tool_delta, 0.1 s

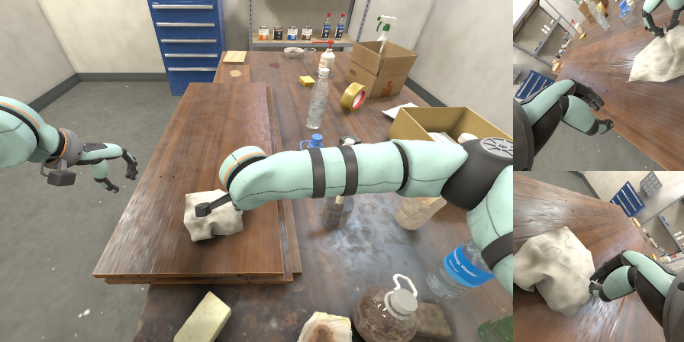R -41 403 316, 0 100 0, -23 0 97, 4, tips 13 31 103, 17 48 106, 3 47 104. L -278 340 326, 0 100 0, -42 0 -91, 28, tips 13 -19 104, 18 -59 105, 4 -60 105. Camera 482, 0 69 73, 100 -1 0

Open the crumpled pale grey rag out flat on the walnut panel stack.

R500500500500500500525t500487501i500513499m500513501 L508485501500500526499t500500500i500500500m500499500
